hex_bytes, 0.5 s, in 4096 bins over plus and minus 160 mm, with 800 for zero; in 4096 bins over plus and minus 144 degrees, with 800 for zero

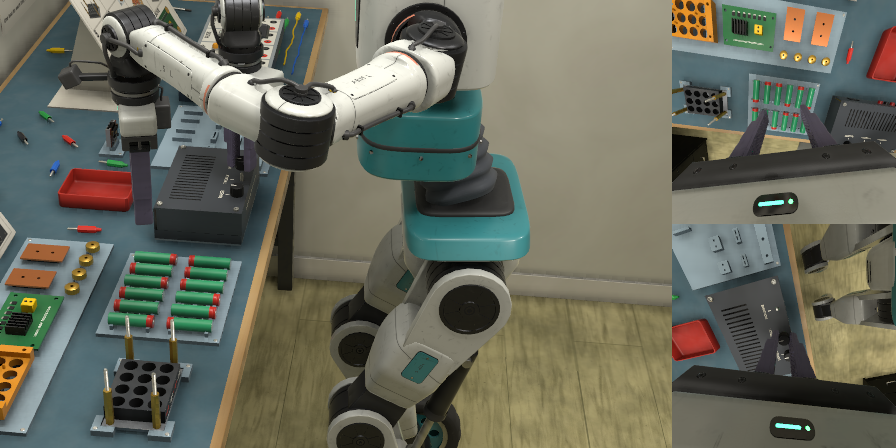R -121 881 1606, 0 100 1, 89 0 -45, 20. L -245 823 1365, 0 100 0, -20 0 98, 60. Base. Camera 984, 2 53 85, 100 -4 0

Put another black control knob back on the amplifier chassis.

80A800892800800800FFF80080080080080080087F800800800
